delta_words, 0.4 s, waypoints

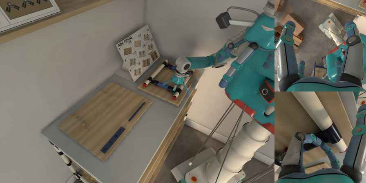R 261 767 814, -6 100 4, -40 1 -92, 2, tips 0 -7 110, 91 0 113, 0 9 112, -87 0 116. L 248 225 291, 0 100 0, -45 0 89, 126, tips 0 73 123, 73 0 123, 0 -73 123, -73 0 123. Base. Camera 1616, 0 70 72, 100 0 0

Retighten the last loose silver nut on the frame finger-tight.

R down 1 away 1 tipnear 2 cw 39 tipleft 1 close 2t500514487i491500506m500475475r502500501 L right 0 tipaway 0 B500500500
